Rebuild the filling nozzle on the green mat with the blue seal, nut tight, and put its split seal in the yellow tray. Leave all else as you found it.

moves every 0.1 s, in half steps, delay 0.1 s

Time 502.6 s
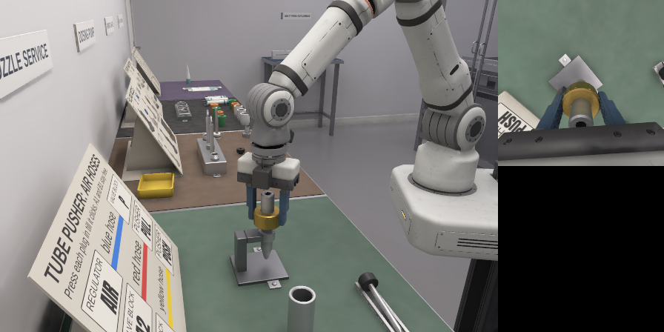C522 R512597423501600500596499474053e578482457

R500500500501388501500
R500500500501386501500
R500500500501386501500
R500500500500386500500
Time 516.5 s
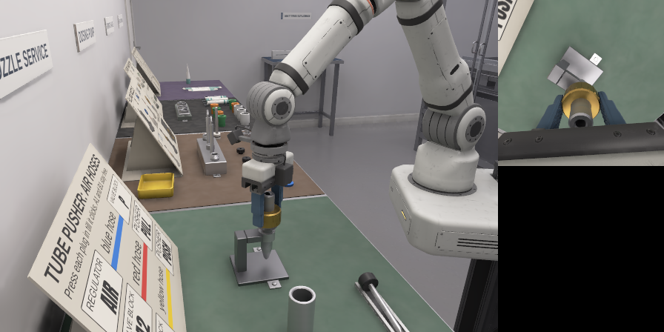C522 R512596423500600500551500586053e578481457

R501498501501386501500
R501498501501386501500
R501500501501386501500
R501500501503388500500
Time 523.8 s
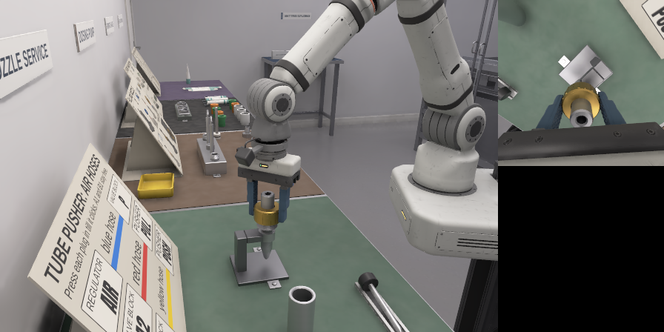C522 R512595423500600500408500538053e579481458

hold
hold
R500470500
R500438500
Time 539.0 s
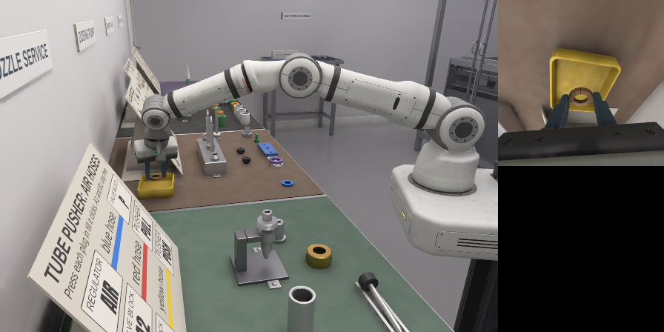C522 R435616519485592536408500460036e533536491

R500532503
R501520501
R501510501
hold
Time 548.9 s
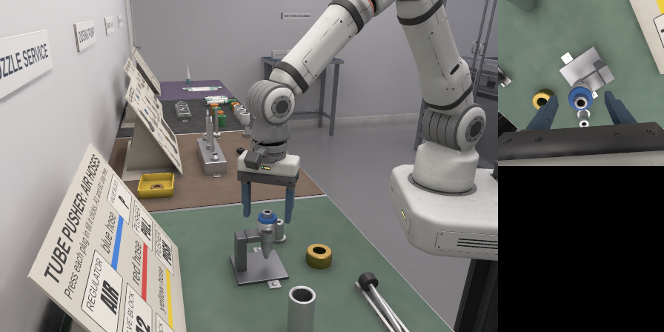C522 R512596423500600500404500528078e579481457

R501470501
R505468512
R507478528
R514502550
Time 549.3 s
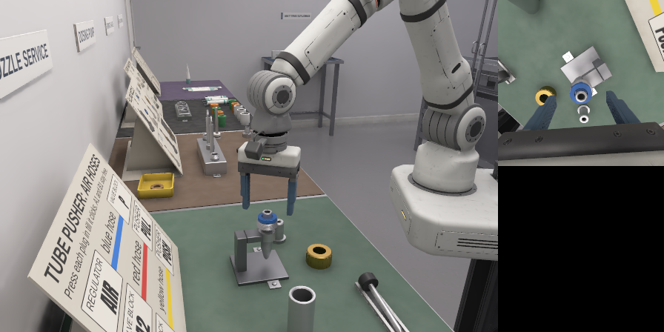C522 R512591424500600500404500528078e581479459

R521524567
R523542574
R521552572
R520560565
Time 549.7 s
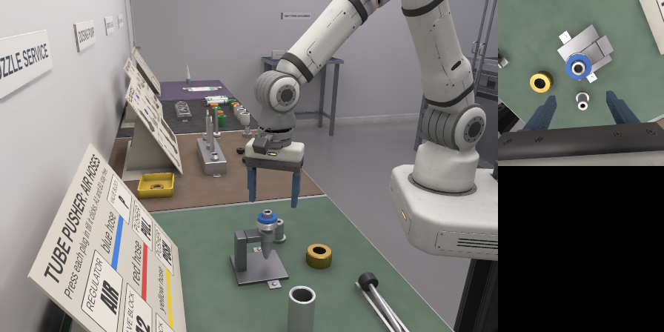C522 R516595437500600500404500529078e583477464

R518562558
R512554540
R507542522
R503522508
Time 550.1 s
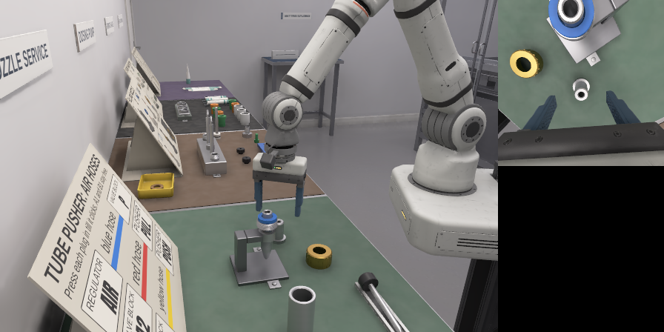C522 R519607448500600500404500529078e579478468

hold
hold
hold
hold
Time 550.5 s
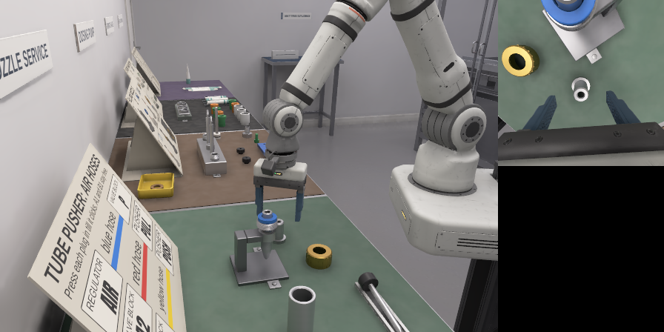C522 R520610450500600500404500529078e577479467

R500520500500500500460
R500538500500500500460
R500544500500500500460
R500536500500500500460
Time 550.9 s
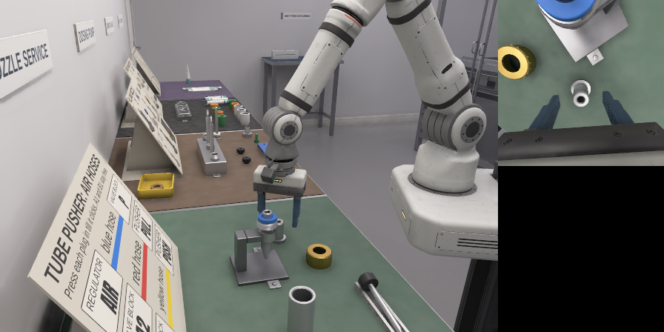C522 R520615450500600500404500529062e575481467

R500520500499500501460
R500506500499500501460
R500498500500500500460
hold
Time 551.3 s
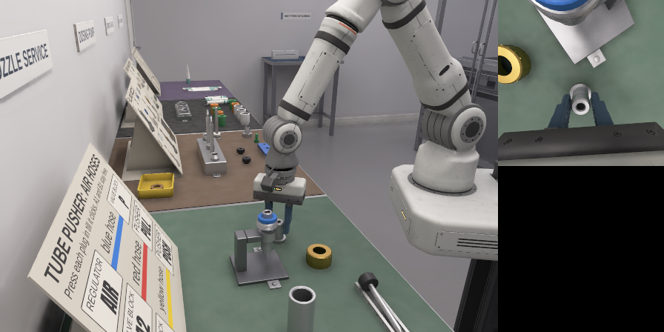C522 R520619450500600500404500529027e572484466

R500500500
hold
hold
R500474497
R498446496
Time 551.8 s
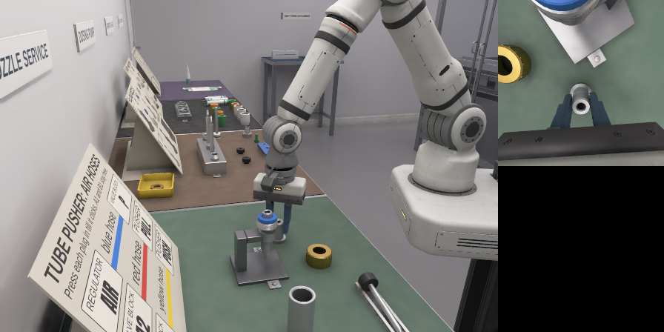C522 R520617449500600500404500529026e573483466

R496418489
R495402482
R491396468
R488400460
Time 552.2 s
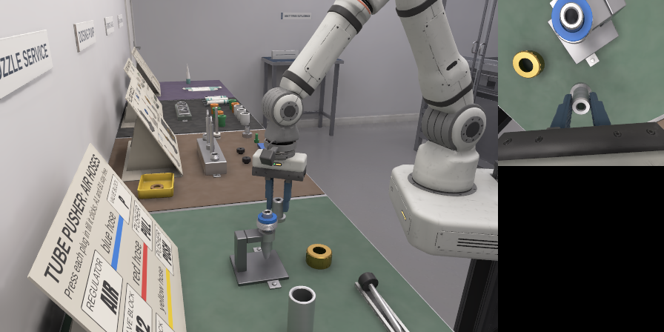C522 R519601446500600500404500528026e581477468

R482410444
R479420433
R477442423
R477466423
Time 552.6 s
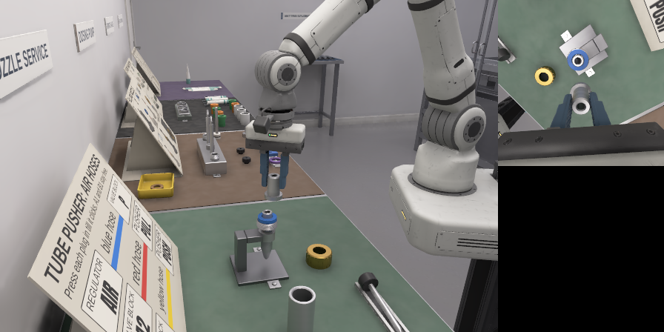C522 R515582434500600500404500529026e588474466

R484498440
R491520465
R498520485
hold
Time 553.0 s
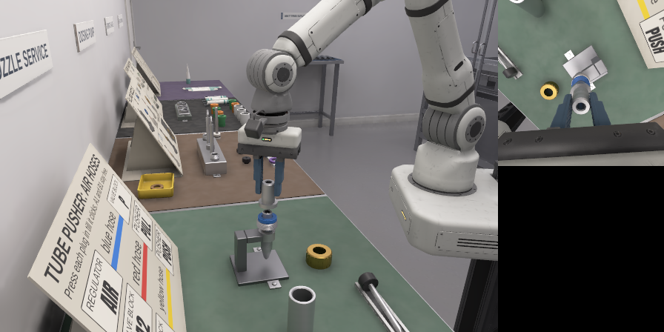C522 R512583423500600500404500528026e584477460

hold
hold
hold
R499504501
R501510501
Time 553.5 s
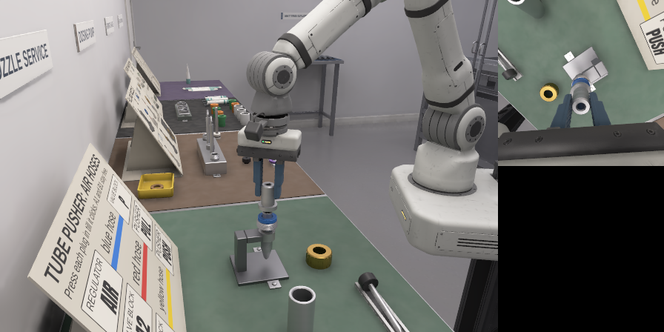C522 R512583423500600500404500528026e584477460

R501516501
R500516500
R500516500
R500514500
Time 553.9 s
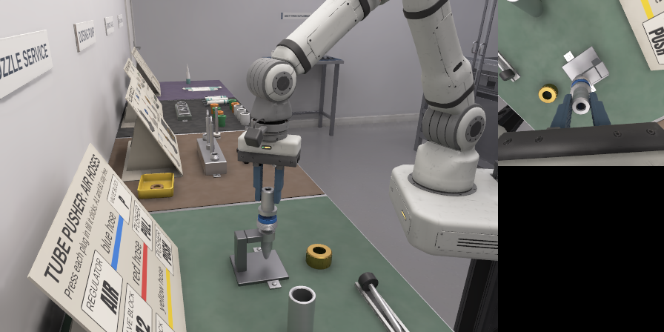C522 R512586423500600500404500528026e582478460

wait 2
R500500500500500500540
R500500500500500500540
R500498500500500500540
R500494500500500500540
R500476500500500500540
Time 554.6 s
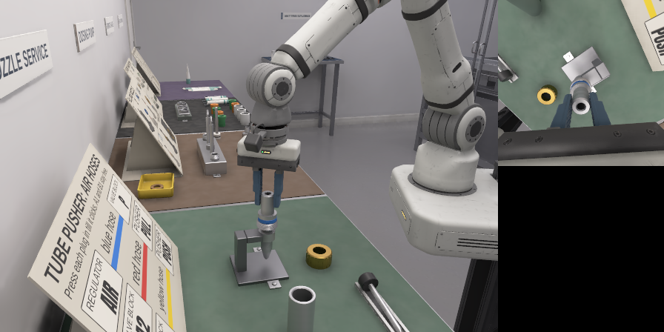C522 R512588423500600500404500528026e582479459

R503456503500500500540
R512448513500506500540
R521456524500512500540
R540482530500520500540
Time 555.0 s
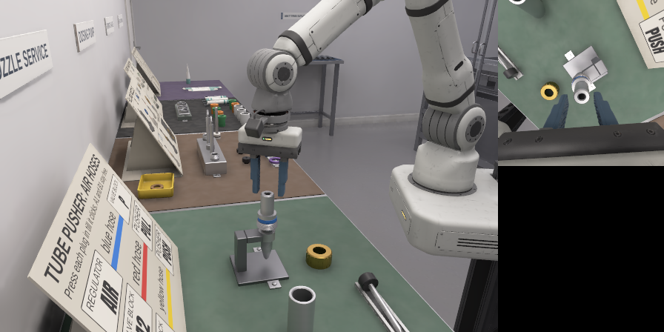C522 R513580425500600500405500531048e587475463

R556508531500528500540
R564534524500532500540
R565550517500534500500
R559564509500534500500
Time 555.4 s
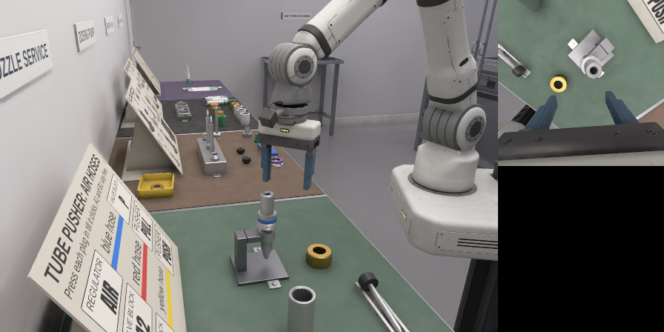C522 R525583430500600500413500550084e594471466

R551570503500534500500
R544574496500534500500
R538576491500534500500
R530578487499534499500
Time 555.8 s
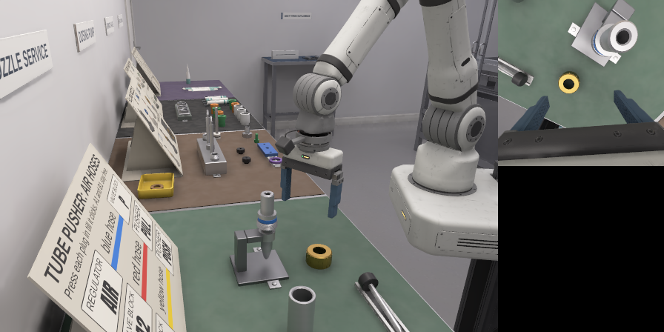C522 R534596431499600500427500568102e593472464

R525574484499530499500
R516562488500522500500
R509546492500512500500
R504526496
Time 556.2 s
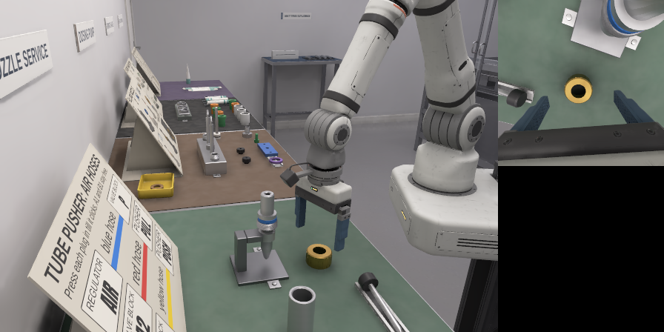C522 R539612428500600500443500582102e587477457

R501508499500502500500
hold
hold
R500518500500500500460
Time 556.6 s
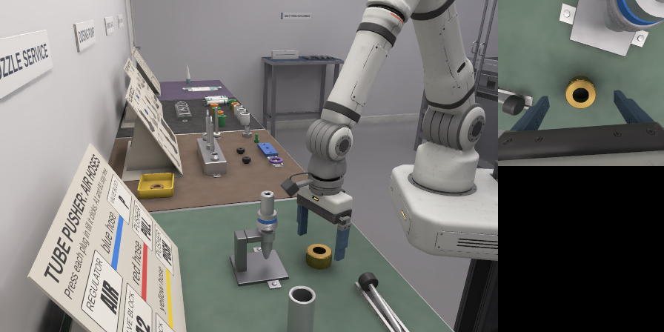C522 R540615427500600500445500584102e585479455

R500538500500500500460
R500544500500498500460
R500534500500498500460
R501520501500500500460
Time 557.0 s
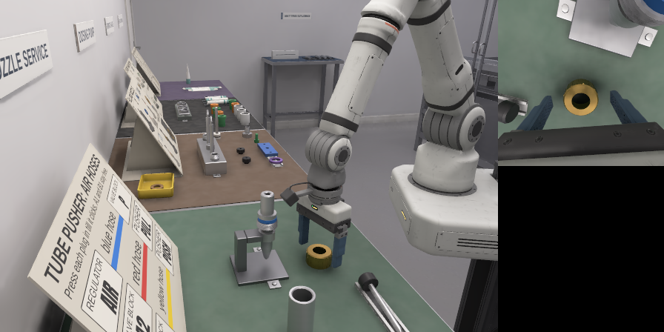C522 R540621427500600500445500583086e581482453

R500506500500500500460
R500500500500500500460
R500498500500500500460
R500500500500500500490
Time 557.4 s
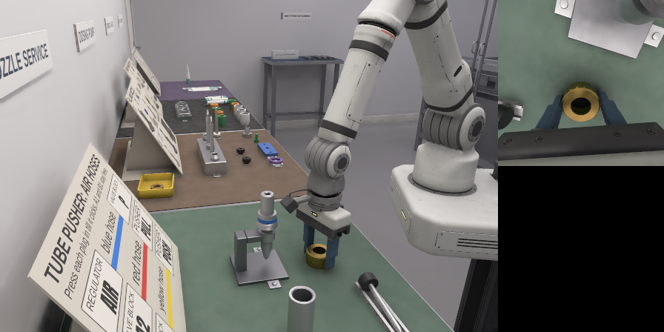C522 R540624427500600500445500583054e579483452

R500500500500500500490
R500500500500500500490
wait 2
R500474500500496500500
R497448500500488500500
R493418502499478501500
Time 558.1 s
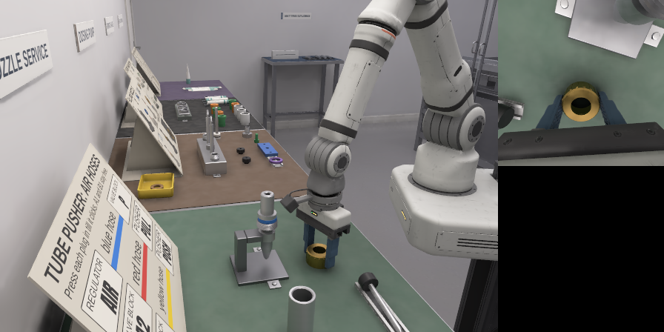C522 R540622427500600500444500583053e580482452

R489402504500470500500
R482394503500466500500
R475394502500466500500
R464398498500466500500
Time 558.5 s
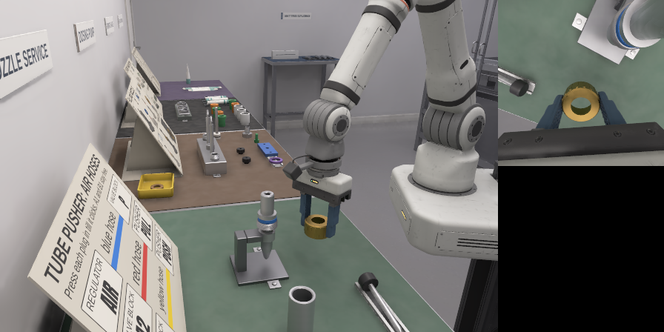C522 R537600428500600500426500567053e593472462

R457402494501464499500
R443412489501464499500
R430422486501466501500
R421446484501468501500
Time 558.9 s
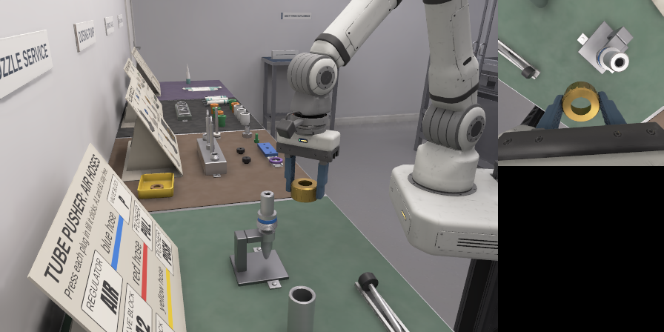C522 R526580426501600500411500546053e595471465

R422472482500472500500
R444504485500480500500
R468522491499490501500
R487518497499496501500
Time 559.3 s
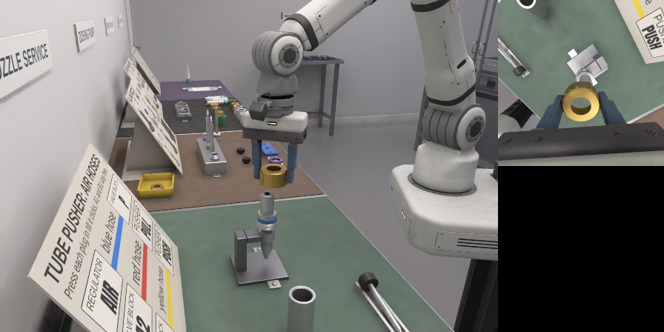C522 R513576423501600500405501530053e588475462

hold
hold
hold
hold
hold
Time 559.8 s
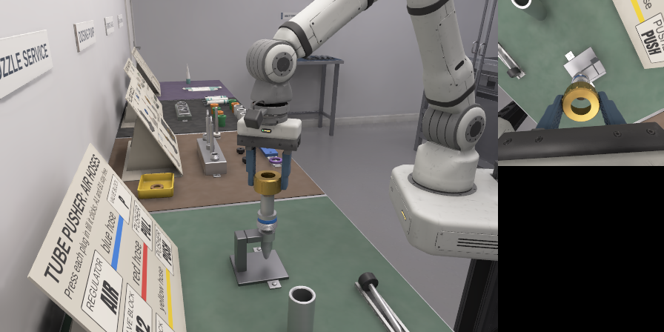C522 R512578423500600500404500528053e586476461

R500524500
R503548500
R503548500
R500532500
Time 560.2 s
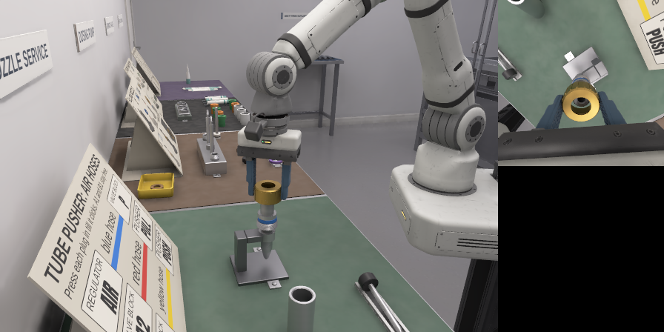C522 R512585423500600500404500528053e584477460

R500534500
R500544500
R500540500
R501526501
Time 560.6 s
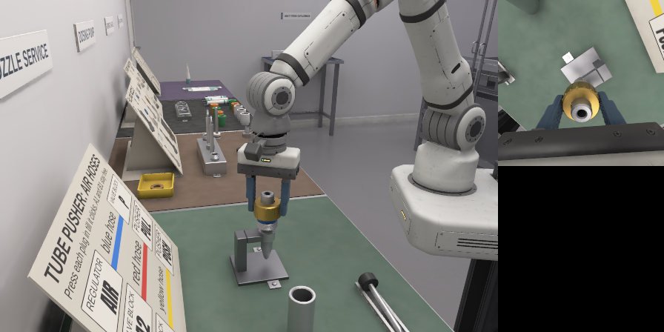C522 R512594423500600500404500528053e579481458

R501510501
hold
hold
R501500501500516500500
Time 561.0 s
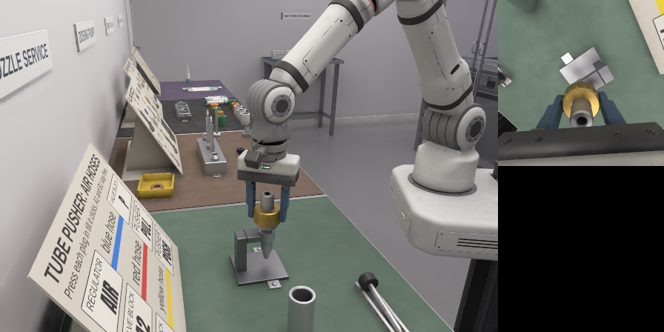C522 R512596423500600500404500528053e579481458

R501500501500536500500
R501500501500560500500
R501500501500578500500
R501500501500596500500
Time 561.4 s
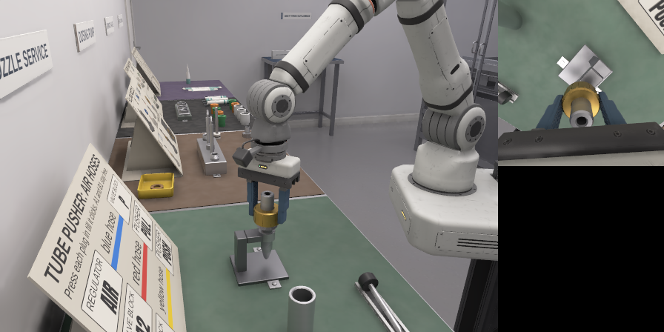C522 R512596423500600500418500557053e579481458

R501500501500606500500
R501500501500612500500
R501500501499614499500
R501500501497614500500
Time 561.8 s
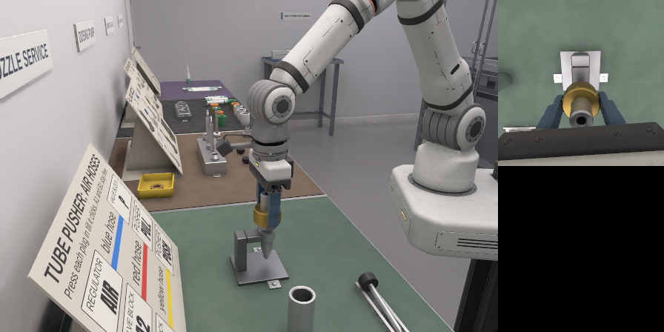C522 R512596423500600500482500598053e579481457

R501500501497612500500
R501500501497612500500
R501500501497614500500
R501500501497614500500
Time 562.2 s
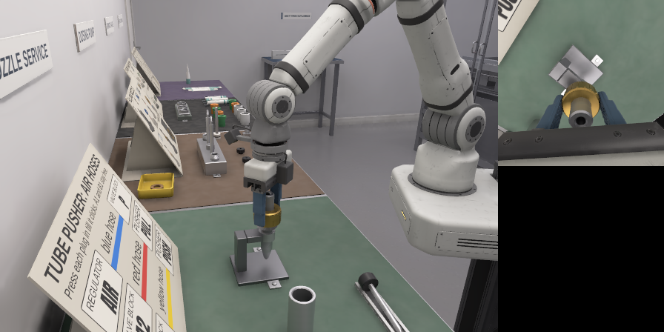C522 R512596423500600501568499573053e579481457

R501500501499614501500
R501500501499614501500
R501500501499614501500
R501500501499612501500
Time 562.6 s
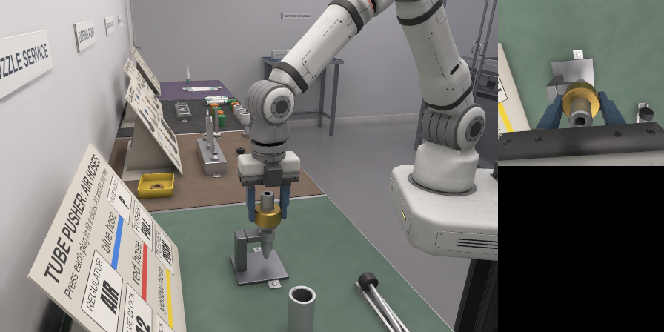C522 R512596423501600501600499498053e578481457

R501498501499612501500
R501498501499606501500
R501498501499594501500
R501498501499558501500
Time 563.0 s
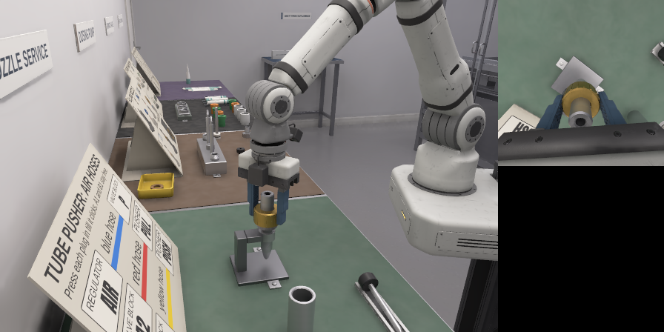C522 R512596423501600500571499430053e578481457

hold
hold
hold
R501500501500498500510
R501500501501488501507
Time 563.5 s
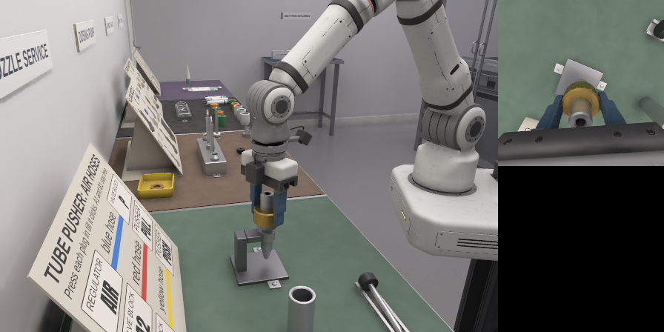C522 R512596423500600500564500423053e578481457

R501500501501456501500
R500498500500422500500
R500500500500400500500
R500500500500390500500
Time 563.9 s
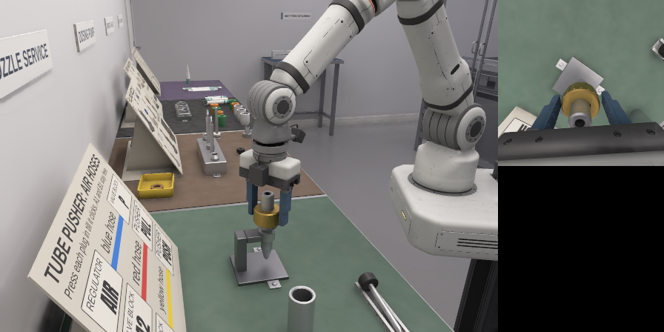C522 R512596423500600500584500446063e579481457

R500500500500388500500
R500498500500388500500
R500500500500388500500
R500500500501386501500
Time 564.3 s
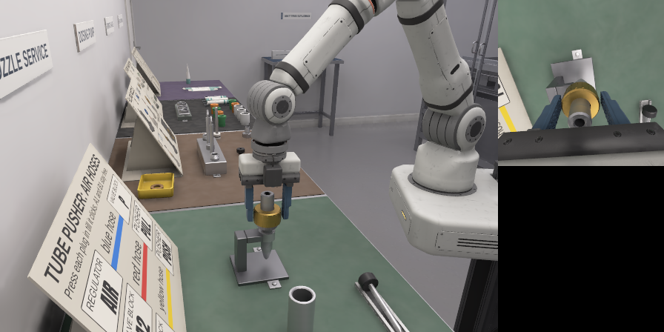C522 R512596423500600500594500534060e579481458

R500500500501386501500
R500498500501386499500
R500500500501388499500
R500500500500388500500
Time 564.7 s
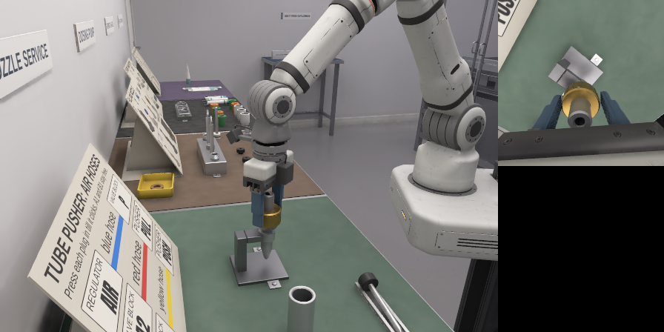C522 R512596423500600500538500593060e578481457

R500500500501386501500
R501498501501386501500
R501500499500388500500
R500500500500388500500
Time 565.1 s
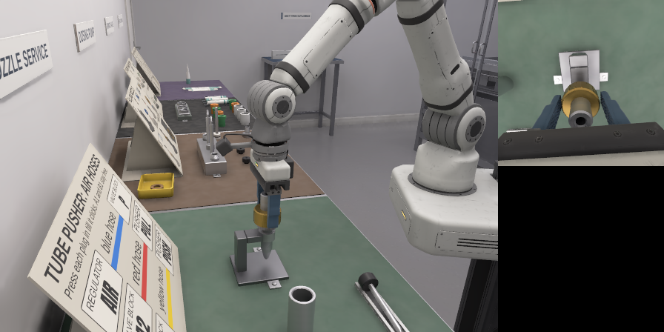C522 R512596423500600500467500594060e579481457

R500500500501386501500
R500500500501386501500
R500500500503386500500
R500500500501388499500
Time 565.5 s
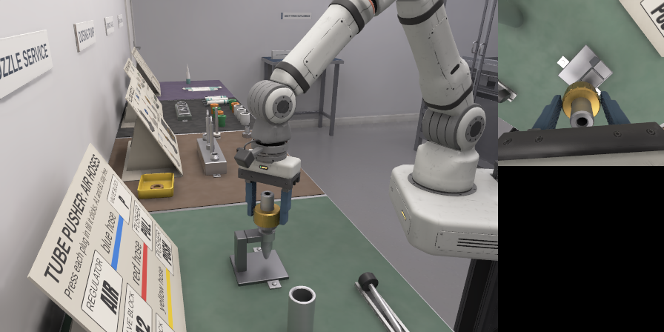C522 R512596423500600500404500529060e579481457

R500500500500388500500
R500498500500386500500
R501498501501386501500
R500500500501388501500
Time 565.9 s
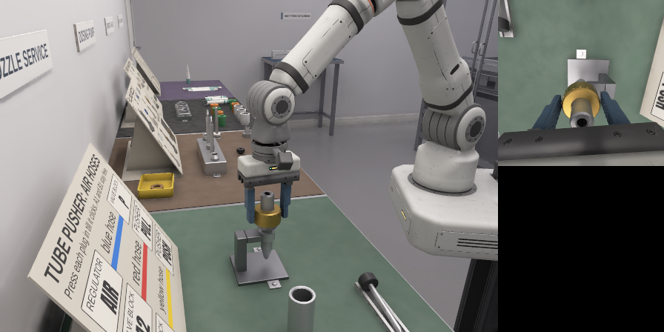C522 R512596423500600500409500458060e578481457

R500500500500392500500
R500500500500402500500
R500500500500440500500
R500498500500478500500
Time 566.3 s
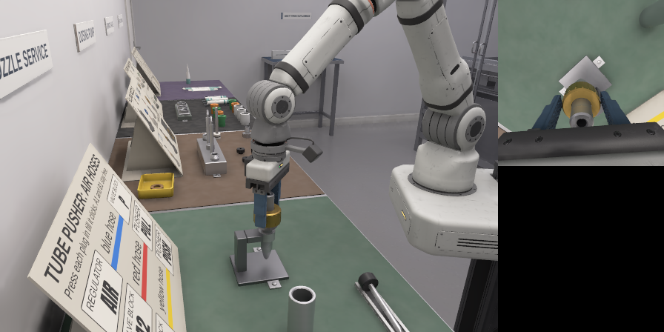C522 R512596423500600500465500406060e579481457

hold
R500500500
R500500500500500500485
R501500501500502500500
R500500500500510500500
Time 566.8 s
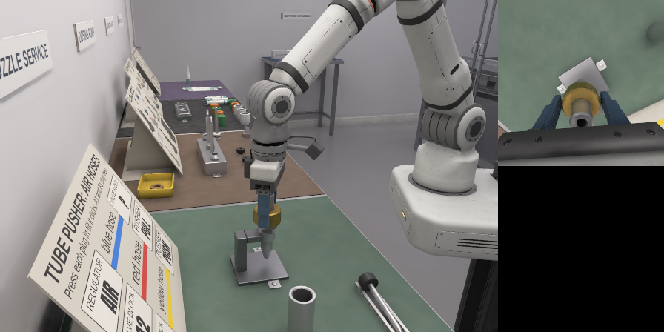C522 R512596423500600500475500403060e579481457

R500500500500544500500
R501500501500578500500
R501500501500600500500
R501500501500608500500
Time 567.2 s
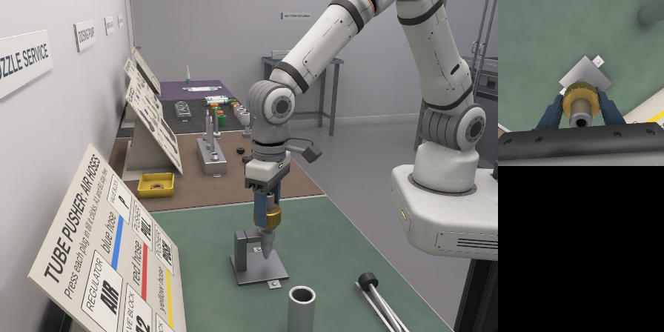C522 R512596423500600500447500415053e579481457

R501500501500612500500
R501500501499614501500
R501500501499614501500
R501500501499614501500
